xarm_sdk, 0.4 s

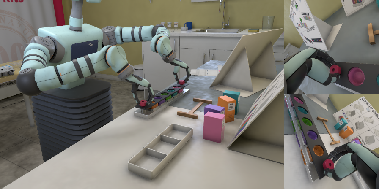R 607 -179 58, 0 0 -100, 91 42 0, 21, tips 10 23 103, 21 56 104, 5 58 105. L 628 129 58, 0 0 -100, -72 -70 0, 21, tips 12 -23 104, 20 -57 105, 5 -58 104. Base. Camera 1070 -879 384, -52 79 -33, 84 54 -5
right.set_servo_cartesian([606.7, -179.0, 57.9, 179.8, 0.0, 114.8])
right.set_gripper_position(219)
right.move_thumb(9.7, 23.2, 103.2)
right.move_index(20.6, 55.5, 104.3)
right.move_middle(4.6, 57.6, 104.5)
left.set_servo_cartesian([628.2, 129.3, 58.4, -179.7, 0.0, -45.7])
left.set_gripper_position(221)
left.move_thumb(12.4, -23.5, 103.9)
left.move_index(19.7, -56.6, 104.8)
left.move_middle(5.3, -57.5, 104.4)
base.move(0.0, 0.0, 0.0)

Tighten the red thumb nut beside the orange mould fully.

right.set_servo_cartesian([608.8, -177.5, 51.7, 180.2, 0.3, 99.2])
right.set_gripper_position(0)
right.move_thumb(21.6, 47.1, 94.2)
right.move_index(18.1, 46.4, 101.8)
right.move_middle(4.7, 46.6, 100.5)
left.set_servo_cartesian([629.0, 130.5, 56.7, -179.8, 0.0, -45.7])
left.set_gripper_position(65)
left.move_thumb(15.1, -49.1, 94.0)
left.move_index(18.0, -43.4, 100.8)
left.move_middle(5.0, -44.8, 99.7)
base.move(-0.1, -0.2, 0.0)
